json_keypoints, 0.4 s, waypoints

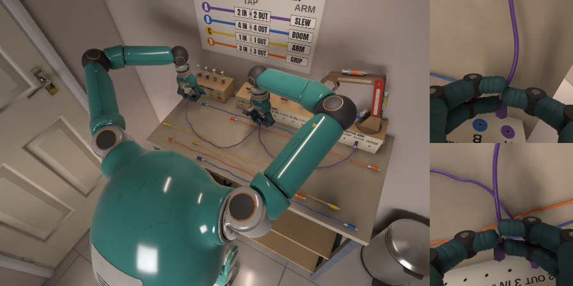R 517 -80 63, 2 -8 -100, 31 95 -7, 1, tips 0 -11 130, 12 5 131, -12 8 132. L 521 272 60, 3 0 -100, -25 97 -1, 0, tips 0 9 129, 12 -3 130, -12 -9 131. Base. Camera -105 -336 826, 47 39 -79, 51 -85 -12
{"right": {"points": [514.1, -71.4, 182.6, 513.5, -90.2, 63.6, 519.9, -70.7, 62.3], "thumb": [0.0, -11.1, 129.5], "index": [11.5, 4.9, 130.6], "middle": [-11.5, 8.2, 131.8]}, "left": {"points": [517.9, 272.7, 179.9, 518.7, 281.8, 59.9, 523.7, 262.5, 60.1], "thumb": [0.0, 9.1, 128.6], "index": [11.5, -3.3, 130.2], "middle": [-11.5, -9.1, 131.4]}, "base": [0.0, 0.0, 0.000]}

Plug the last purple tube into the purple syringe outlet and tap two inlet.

{"right": {"points": [535.9, -11.4, 159.8, 540.1, -31.5, 41.1, 540.5, -11.6, 39.5], "thumb": [0.0, -7.5, 127.9], "index": [11.5, 1.9, 128.6], "middle": [-11.5, 3.6, 129.5]}, "left": {"points": [539.0, 302.5, 158.8, 543.6, 312.5, 38.9, 543.5, 292.5, 38.9], "thumb": [0.0, -7.9, 116.7], "index": [11.5, 9.0, 121.7], "middle": [-11.5, 7.1, 121.8]}, "base": [-0.1, 0.0, 0.000]}
